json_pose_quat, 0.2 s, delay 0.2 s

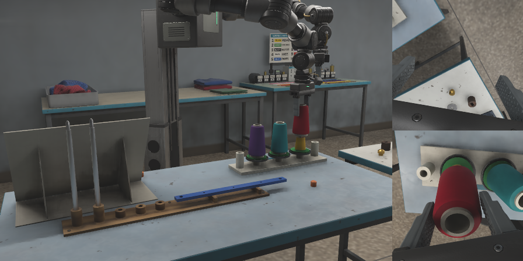R 526 -27 212, 0 0 -100, -49 -87 0, 58. L 573 263 323, 0 0 -100, 0 100 0, 110. Camera 649 -1589 485, -34 91 -22, 94 35 -2
{"right": {"position": [0.526, -0.027, 0.212], "rotation": [0.001, -0.968, 0.251, 0.000], "gripper": 0.058}, "left": {"position": [0.573, 0.263, 0.323], "rotation": [0.001, 0.000, -1.000, 0.000], "gripper": 0.110}}

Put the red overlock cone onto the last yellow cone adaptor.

{"right": {"position": [0.526, -0.027, 0.202], "gripper": 0.051}, "left": {"rotation": [0.000, 0.001, -1.000, 0.000]}}
